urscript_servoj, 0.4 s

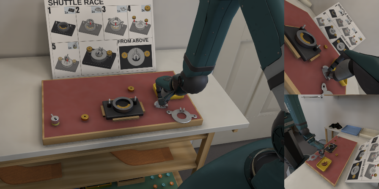R joints 16 49 124 -38 -10, 543 -125 55, 11 -14 -98, 98 -13 13, 0, tips 15 41 124, 17 56 126, 6 44 68. Torso joints 716. Base. Camera -46 398 689, 63 -47 -62, -53 -84 9
servoj([0.2710, 0.8536, 2.1710, -0.6698, -0.1679])
rq_move(255)
set_thumb([0.015, 0.041, 0.124])
set_index([0.017, 0.056, 0.126])
set_middle([0.006, 0.044, 0.068])
set_torso([0.716])
set_base([0.000, 0.000, 0.0000])

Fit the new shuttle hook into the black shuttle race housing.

servoj([0.2679, 0.8120, 2.1882, -0.6453, -0.1658])
rq_move(253)
set_thumb([0.016, 0.045, 0.123])
set_index([0.017, 0.052, 0.124])
set_middle([0.006, 0.044, 0.067])
